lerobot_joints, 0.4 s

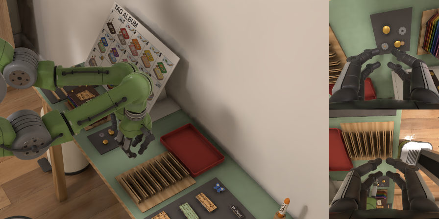R joints 1 -26 82 47 133 130 -52, 476 -205 160, 0 0 -100, -100 -7 0, 7, tips 19 -12 146, 18 12 147, -18 12 147, -18 -12 147. L joints -27 23 17 53 37 -113 -33, 533 -29 49, 0 0 -100, 11 99 0, 23, tips 19 23 146, 18 -16 146, -18 -16 146, -18 16 146. Torso joints 789. Base. Camera -11 -1001 1239, 43 58 -70, 84 -53 8
{"right_j1.pos": 1.0, "right_j2.pos": -25.7, "right_j3.pos": 82.5, "right_j4.pos": 46.8, "right_j5.pos": 133.2, "right_j6.pos": 129.8, "right_j7.pos": -51.8, "right_grip.pos": 6, "right_thumb_x.pos": 18.5, "right_thumb_y.pos": -11.6, "right_thumb_z.pos": 146.3, "right_index_x.pos": 18.4, "right_index_y.pos": 11.7, "right_index_z.pos": 146.7, "right_middle_x.pos": -18.4, "right_middle_y.pos": 11.6, "right_middle_z.pos": 146.7, "right_ring_x.pos": -18.4, "right_ring_y.pos": -11.8, "right_ring_z.pos": 146.6, "left_j1.pos": -26.6, "left_j2.pos": 22.5, "left_j3.pos": 16.9, "left_j4.pos": 52.6, "left_j5.pos": 36.7, "left_j6.pos": -112.5, "left_j7.pos": -32.6, "left_grip.pos": 18, "left_thumb_x.pos": 18.6, "left_thumb_y.pos": 23.0, "left_thumb_z.pos": 146.1, "left_index_x.pos": 18.4, "left_index_y.pos": -16.0, "left_index_z.pos": 145.9, "left_middle_x.pos": -18.4, "left_middle_y.pos": -16.0, "left_middle_z.pos": 145.7, "left_ring_x.pos": -18.4, "left_ring_y.pos": 16.3, "left_ring_z.pos": 145.8, "t1.pos": 788.7, "forward.pos": 0.0, "left.pos": 0.0, "turn_left.pos": 0.0}

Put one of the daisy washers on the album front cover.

{"right_j1.pos": 1.0, "right_j2.pos": -25.6, "right_j3.pos": 82.4, "right_j4.pos": 46.8, "right_j5.pos": 133.2, "right_j6.pos": 129.8, "right_j7.pos": -51.8, "right_grip.pos": 6, "right_thumb_x.pos": 18.5, "right_thumb_y.pos": -11.6, "right_thumb_z.pos": 146.3, "right_index_x.pos": 18.4, "right_index_y.pos": 11.0, "right_index_z.pos": 146.7, "right_middle_x.pos": -18.4, "right_middle_y.pos": 12.0, "right_middle_z.pos": 146.8, "right_ring_x.pos": -18.4, "right_ring_y.pos": -11.9, "right_ring_z.pos": 146.5, "left_j1.pos": -26.6, "left_j2.pos": 22.6, "left_j3.pos": 16.3, "left_j4.pos": 52.4, "left_j5.pos": 35.9, "left_j6.pos": -111.0, "left_j7.pos": -33.4, "left_grip.pos": 16, "left_thumb_x.pos": 18.6, "left_thumb_y.pos": 19.1, "left_thumb_z.pos": 146.0, "left_index_x.pos": 18.4, "left_index_y.pos": -13.5, "left_index_z.pos": 145.4, "left_middle_x.pos": -18.4, "left_middle_y.pos": -13.9, "left_middle_z.pos": 145.5, "left_ring_x.pos": -18.4, "left_ring_y.pos": 13.7, "left_ring_z.pos": 145.3, "t1.pos": 788.7, "forward.pos": -0.1, "left.pos": 0.0, "turn_left.pos": 0.0}
